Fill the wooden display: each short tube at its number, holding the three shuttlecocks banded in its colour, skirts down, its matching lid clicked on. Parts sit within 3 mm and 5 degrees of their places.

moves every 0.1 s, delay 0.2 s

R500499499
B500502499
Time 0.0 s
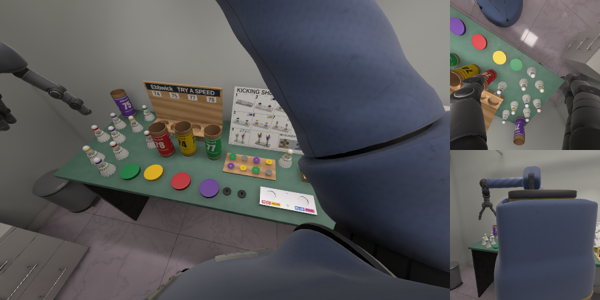C548 R373562340500600500404500471152t500408677i515590678m485590678e482473347

B502507497
B504514493
B506521490
B507528486
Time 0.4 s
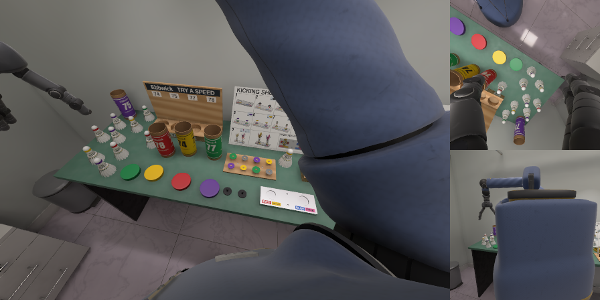C548 R372561340500600500404500471152t500408677i515590678m485590678e481473347

B509536483
B511542480
B514548477
B515552475
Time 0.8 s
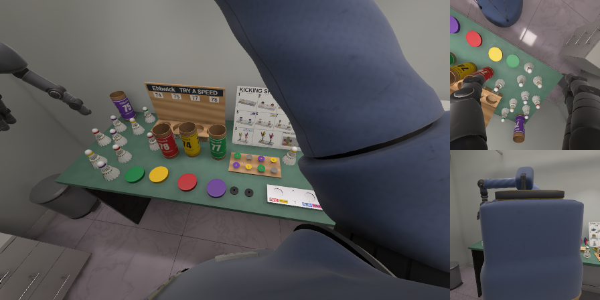C548 R372561340500600500404500471152t500408677i515590678m485590678e483473347

B516557473
B517562471
B519566469
B519568468
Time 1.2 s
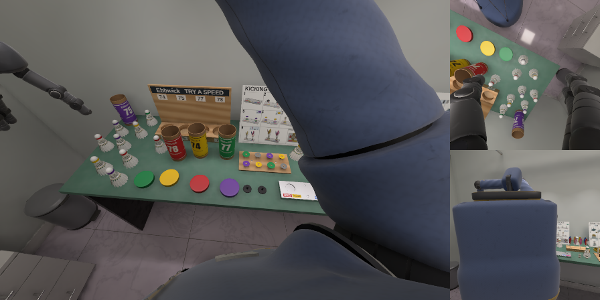C548 R372561340500600500404500471152t500408677i515590678m485590678e481473347

B520570467
B521573465
B521573465
B520572466
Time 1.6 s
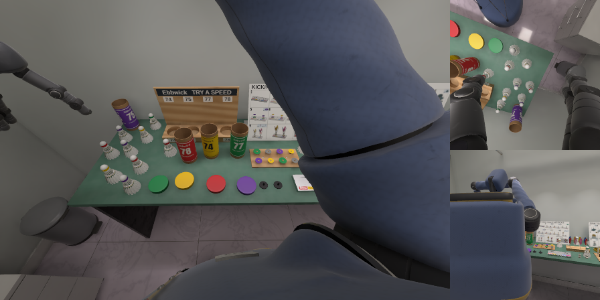C548 R372562340500600500404500471152t500408677i515590678m485590678e484473347

B520571466
B520570467
B519568468
R501499499 B519565469
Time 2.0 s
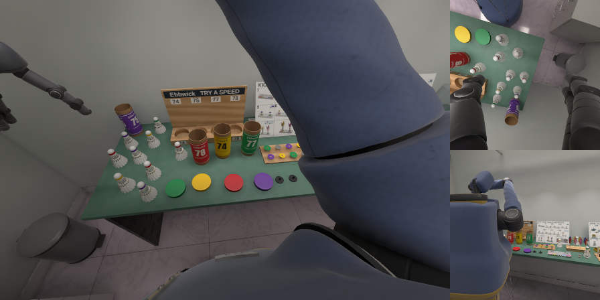C548 R373562340500600500404500471152t500408677i515590678m485590678e482473347

B517560471
B516557473
B514552475
B513547478
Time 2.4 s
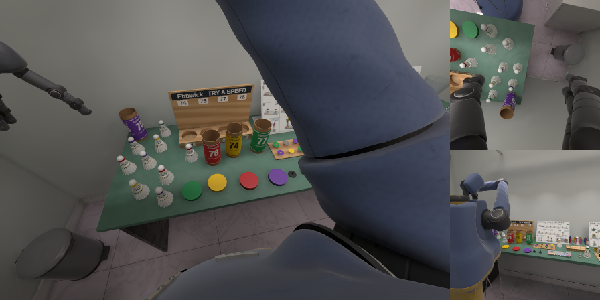C548 R373562340500600500404500471152t500408677i515590678m485590678e484473347

B511540481
B509533484
B507527487
B505520491
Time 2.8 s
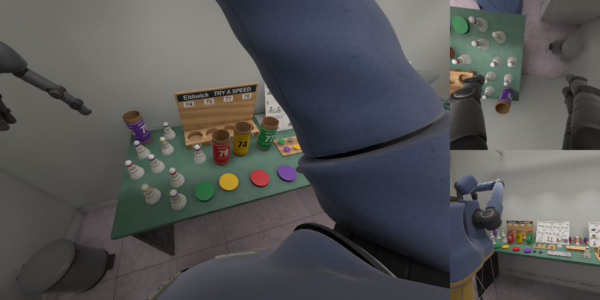C548 R373562340500600500404500471152t500408677i515590678m485590678e483473347

B504513494
hold
hold
hold
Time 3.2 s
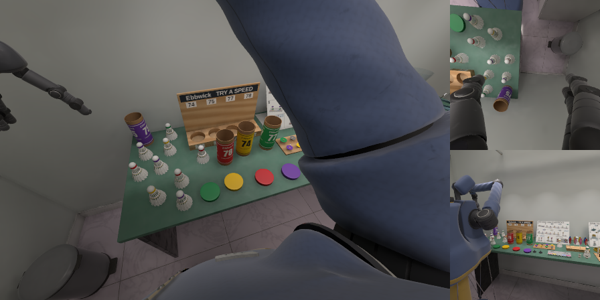C548 R373562340500600500404500471152t500408677i515590678m485590678e483473347

hold
hold
hold
hold
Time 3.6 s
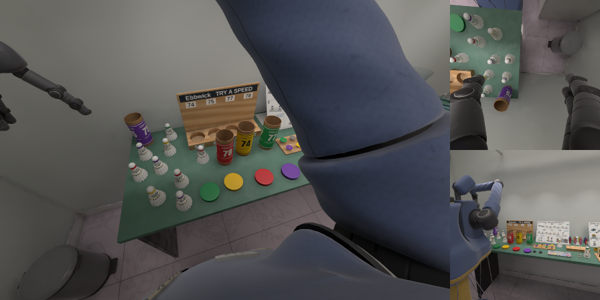C548 R373562340500600500404500471152t500408677i515590678m485590678e482473347

hold
Re499500503
Re499498504
R500500499e499497505
Re498497506
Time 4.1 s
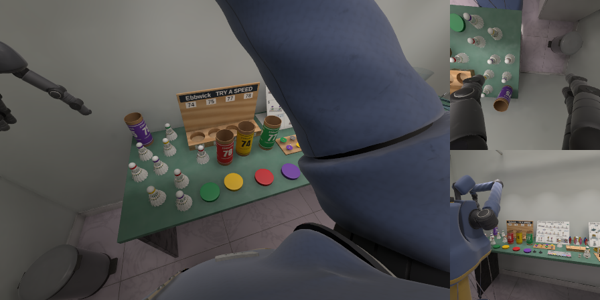C548 R373563340500600500404500471152t500408677i515590678m485590678e482473348

Re498496507
Re499495507
Re499495507
Re498494508
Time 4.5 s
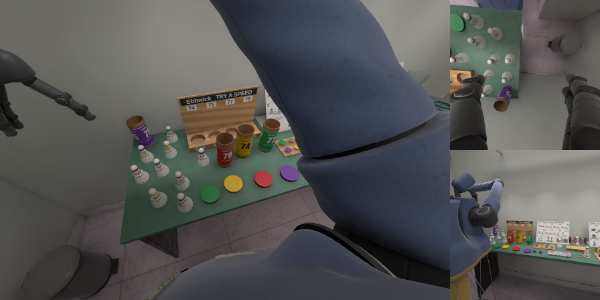C548 R373569340500600500404500471152t500408677i515590678m485590678e482476350

Re498493509
Re498493509
Re498493508
Re498493508
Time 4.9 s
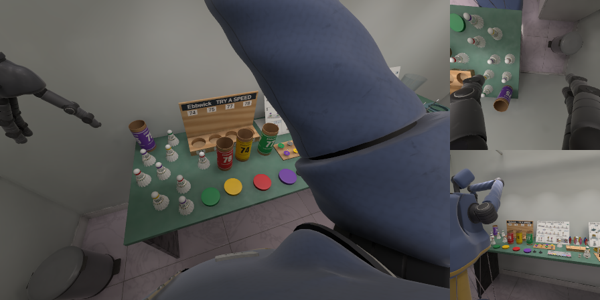C548 R373576340500600500404500471152t500408677i515590678m485590678e481480353

Re498493508
Re498493508
Re497493508
Re497492508
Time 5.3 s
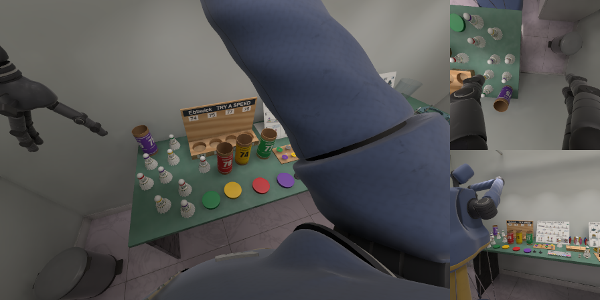C548 R373585340500600500404500471152t500408677i515590678m485590678e480486355

Re497492507
Re497493507
Re498493507
Re498492506
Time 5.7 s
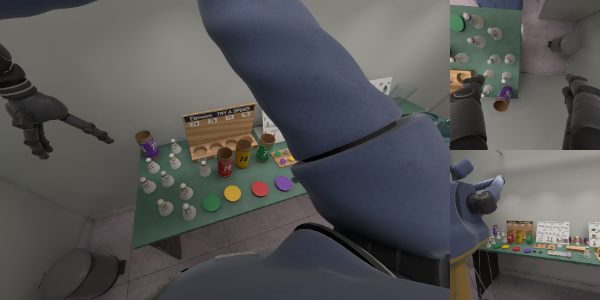C548 R373595339500600500404500471152t500408677i515590678m485590678e479491358

Re497493506
Re497492506
R501498499e498493505
Re498495504
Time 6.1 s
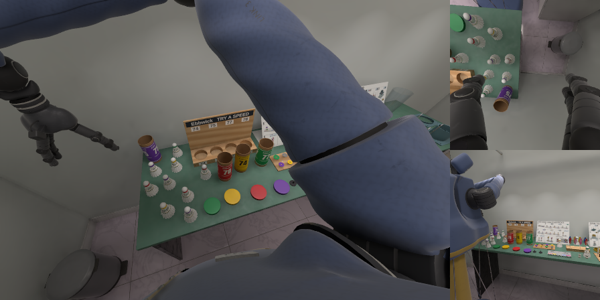C548 R373603339500600500404500471152t500408677i515590678m485590678e478495360

Re498497504
Re498496503
hold
Re499499502
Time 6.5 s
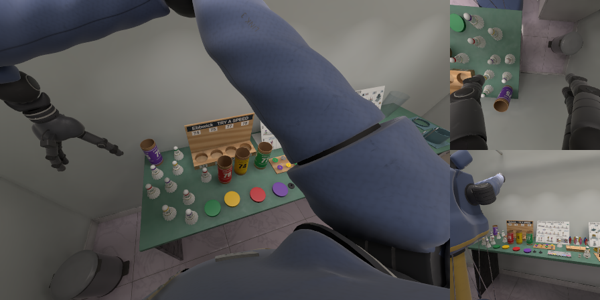C548 R373609339500600500404500471152t500408677i515590678m485590678e477499361

hold
R500497499
hold
hold
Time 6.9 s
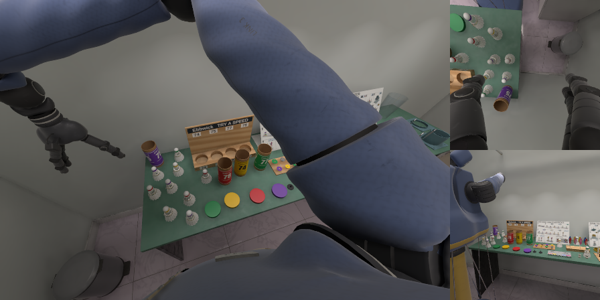C548 R373612339500600500404500471152t500408677i515590678m485590678e477501362

hold
R502501507500502500500t500503500i500497500m500497500e502495499
R504504517500504500500t500512500i500489500m500489500e505490499
R505507526500505500500i500488500m500488500e507495503
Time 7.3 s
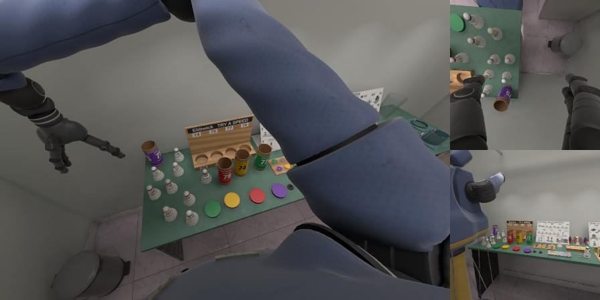C548 R373612340500600500404500472152t500409677i515590678m485590678e477500361

R506509533500506500500t500510499i500489499m500489499e508505508
R507511541500508500500t500508499i500490499m500490499e510512512
R507512549500510500500t500507500i500489500m500489500e511515513
R508513552501511501500t500506500i500495500m500495500e510516513
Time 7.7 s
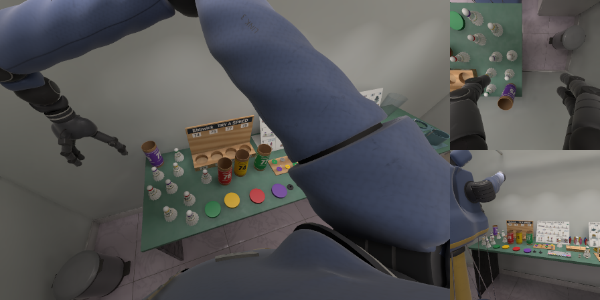C548 R375616352501600500402500479132t500421677i515576678m485576678e480501364

R508516553501511500500t500506500i500494500m500494500e508518513
R508517550501511500500t500507500i500496500m500496500e505519511
R507521549501511500500t500501501i500495501m500495501e503522510
R507527546501511500500t500499500i500498500m500498500e502526510
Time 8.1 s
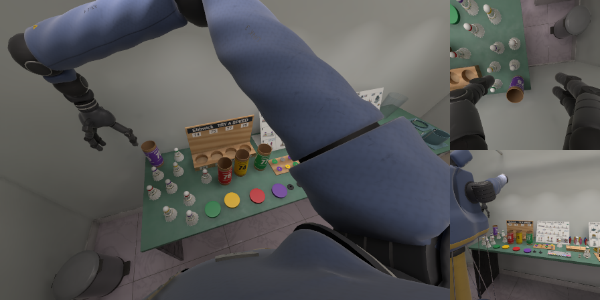C548 R378622374500600499400500495115t500430677i515568678m485568678e484507369

R507531542501511501500t500501500e500528510
R506534536501510500500t500508500i500494500m500494500
R504534530501509500500t500503500i500501500m500501500
R502528521501507501500i500501500m500501500
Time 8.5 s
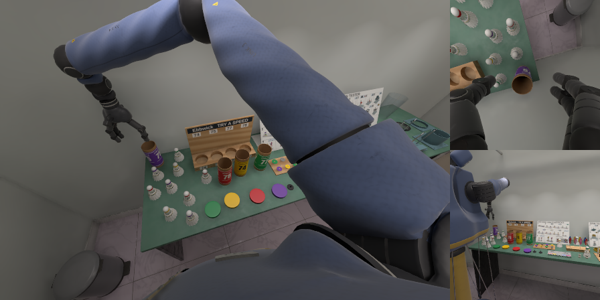C548 R382636395500600499401501512108t500433677i515564678m485564678e484517372

R501523515502505501500
R501517510502504500500
R501514507501503500500
R500507504
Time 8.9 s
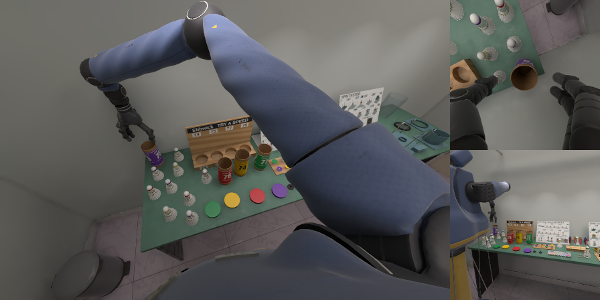C548 R383646402500600500402500520108t500434677i515564678m485564678e484526374

R500503501500501500500
R500499499
hold
hold
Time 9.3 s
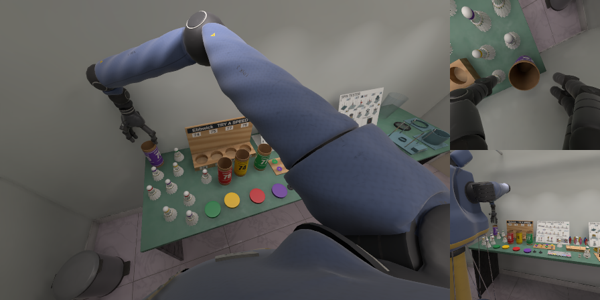C548 R383649404500600499403500523108t500434677i515564678m485564678e483528374

hold
R499498498
hold
R499498498
R500498498
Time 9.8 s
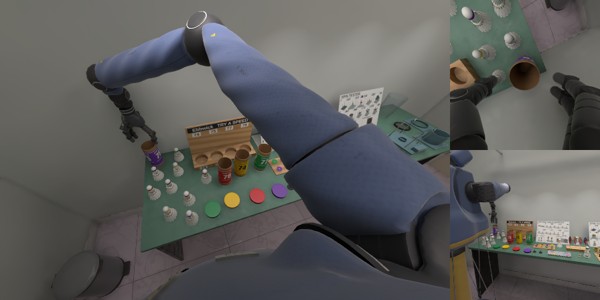C548 R383648404500600500403500523108t500434677i515564678m485564678e483528374

hold
hold
R501504499t500501500i500499500m500499500
R502509500501500500500t500504500i500497500m500497500
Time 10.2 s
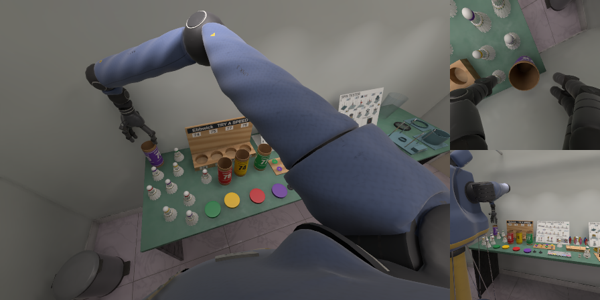C548 R383648404500600500403500523108t500434677i515564678m485564678e483528374

R502514501t500503500e498509501
R502516501i500498500m500498500e497510500
R501518500t500506500i500496500m500496500
R501520499t500499500i500499500m500499500
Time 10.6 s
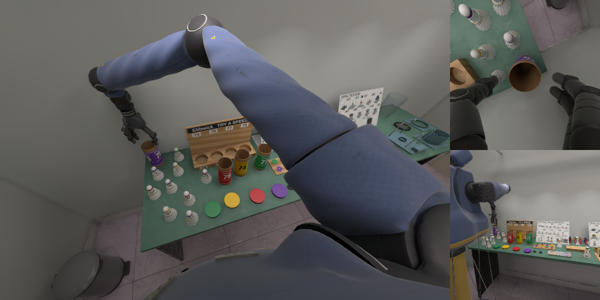C548 R383654404500600500403500523103t500436677i515562678m485562678e483531375

R500516500t500503500i500496500m500496500
R499514499t500499500i500499500m500499500
R499510499t500502500i500497500m500497500
R500508498t500500499i500501500m500501500
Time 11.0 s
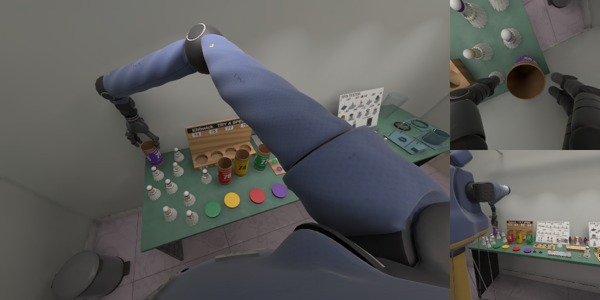C548 R384661405500600500403500523098t500438677i515560678m485560678e482535375

R500504499
Rt500499500
hold
Rt500504500i500496500m500496500
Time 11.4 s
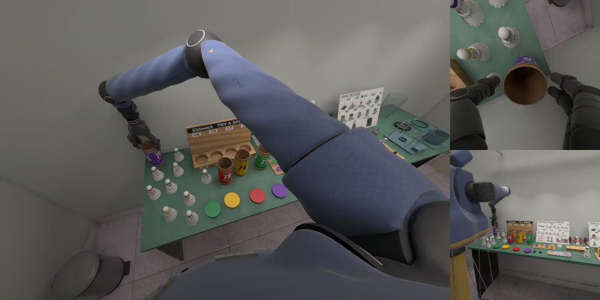C548 R384664405500600500403500523099t500438677i515560678m485560678e482537375

Rt500506500i500495500m500495500
Rt500505500
Rt500503500i500495500m500495500
Ri500495500m500495500
Ri500495500m500495500
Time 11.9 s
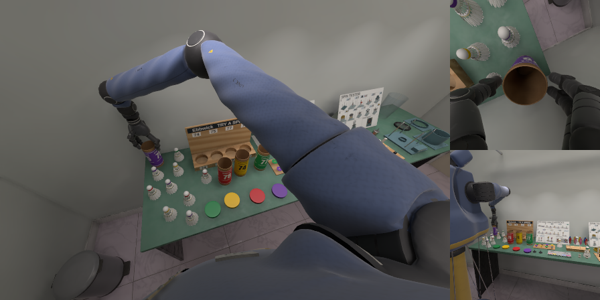C548 R384664405500600500403500523088t500444677i515554678m485554678e482537375

Rt500504500i500495500m500495500
Rt500505500i500495500m500495500
Rt500505500i500495500m500495500
Rt500505500i500495500m500495500
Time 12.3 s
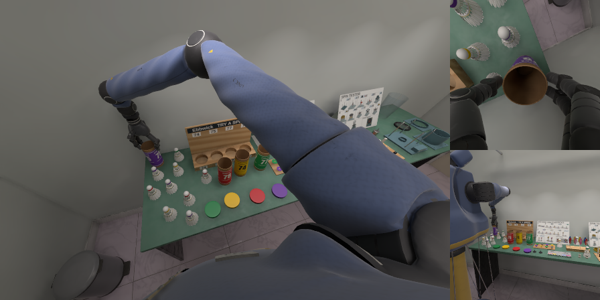C548 R384664405500600500403500523078t500448677i515548678m485548678e482537375

Rt500505500i500495500m500495500
Rt500499500i500499500m500499500
Rt500503500i500498500m500498500
Rt500508499i500495499m500495499
Rt500512499i500493499m500493499
Ri500492499
Rt500511499i500491499m500491499
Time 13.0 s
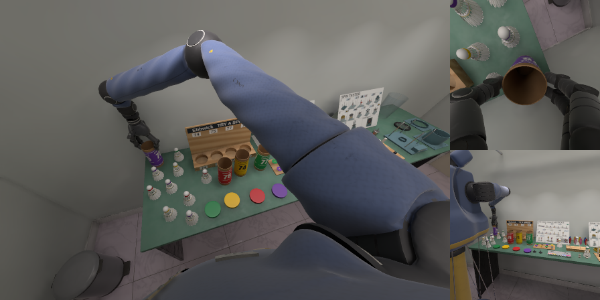C548 R384664405500600500403500523071t500451677i515545678m485545678e482537375

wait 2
R500492499
R500484499
R500476499
R501471498e501484498
R500464498e501478497
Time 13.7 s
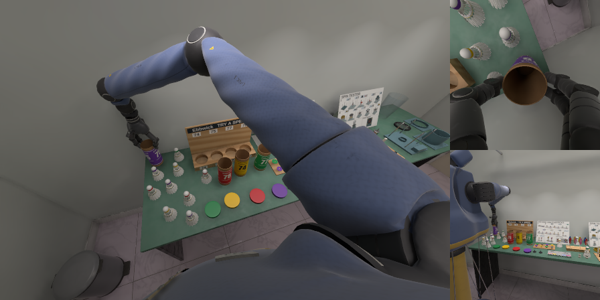C548 R384659405500600501403500523071t500451677i515545678m485545678e483534375

R500458498e501476496
R501457498e503477496
R505458499500499500500e506477497
R516463496500493500500
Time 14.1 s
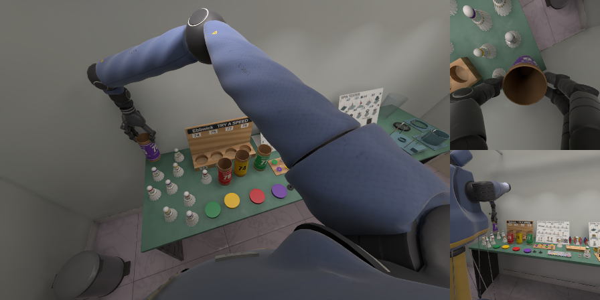C548 R384643404500600501403500523071t500451677i515545678m485545678e485524375

R528472490500486499500
R536484486499482499500
R540493485499481500500
R542500485499480500500e538487510
